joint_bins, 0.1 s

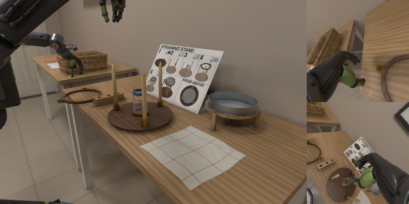R joints 127 27 -87 97 98 -80 49, 446 -13 402, 0 0 -100, 90 44 0, 34, tips 16 24 124, 23 71 125, 6 73 124, -10 40 65, -21 39 59. L joints 61 92 -70 116 53 -66 67, 412 479 94, -4 0 -100, -84 -54 3, 57, tips 15 -12 125, 23 -83 126, 6 -83 125, -9 -40 65, -21 -39 59. Torso joints 359. Base. Camera 100 -777 395, 53 76 -38, 82 -58 -1

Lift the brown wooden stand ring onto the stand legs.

123 123 130 132 126 134 128 112 128 128 128 128 128 128 128 128 128 128 128 128 128 128 128 128 125 129 129 125 123 137 162 128 128 128 128 128 128 128 128 128 128 128 128 128 128 128 128 128 128 128
